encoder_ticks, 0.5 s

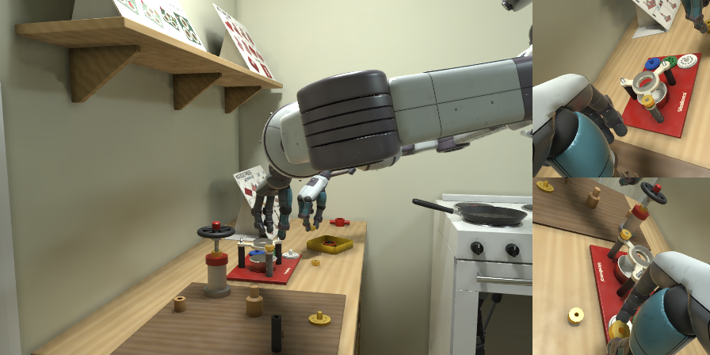R joints 76 64 -72 95 101 -52 -44, 680 -322 119, 1 0 -100, 44 90 0, 9, tips 21 37 153, 23 78 155, 9 55 79. L joints 95 45 -91 112 57 -53 38, 676 48 189, 0 0 -100, -80 60 0, 49, tips 21 -23 153, 30 -93 155, 6 -93 154. Torso joints 522. Base. Camera 281 1089 457, 37 -92 -12, -93 -37 -1
2910,2772,1228,3130,3192,1462,1548,9,21,37,153,23,78,155,9,55,79,3130,2564,1013,3320,2699,1441,2484,49,21,-23,153,30,-93,155,6,-93,154,522,0,0,2048

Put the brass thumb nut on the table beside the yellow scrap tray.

2845,2800,1202,3168,3065,1593,1735,0,22,48,150,26,65,151,9,55,79,3130,2564,1013,3321,2698,1440,2485,49,22,-23,153,30,-92,154,6,-92,154,522,0,0,2048
